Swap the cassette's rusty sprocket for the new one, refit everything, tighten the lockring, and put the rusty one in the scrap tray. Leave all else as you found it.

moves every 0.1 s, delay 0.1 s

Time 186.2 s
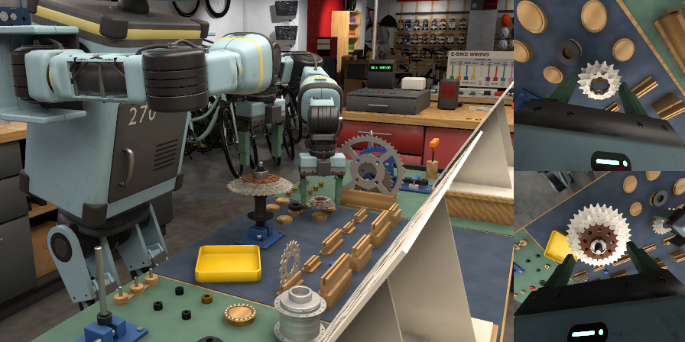C515 R501570519500600500567500574094e467520450 L539608553500600500600500501074e535528626

R499507500500502500500
R499508500500502500500
R500510499500502500500
R499510500500502500500
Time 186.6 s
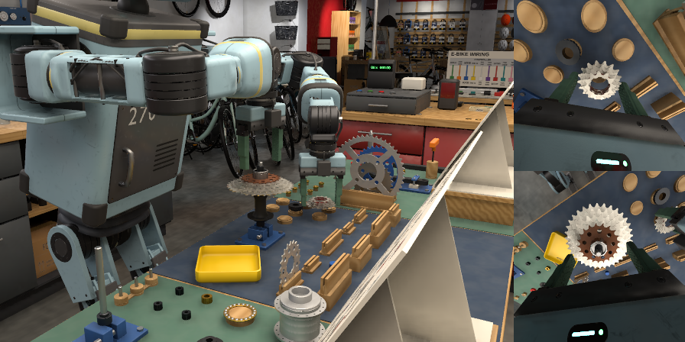C515 R501573519500600500569500572094e467522450 L539608553500600500600500501074e535528626

R499509501500503500500
R499507500
R500506499500502500500
R500505499
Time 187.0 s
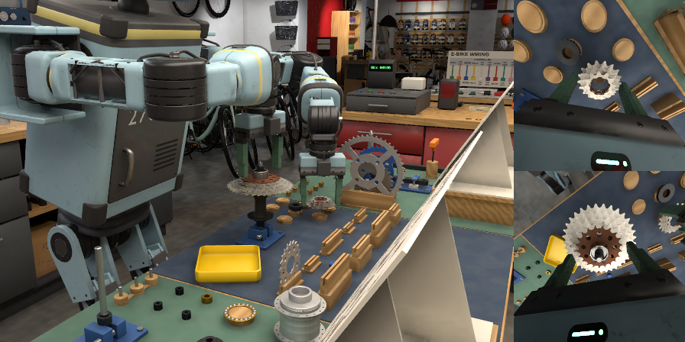C515 R501577519500600500572500570094e466524450 L539608553500600500600500501074e535528626

R500503499
hold
hold
hold
R500502501
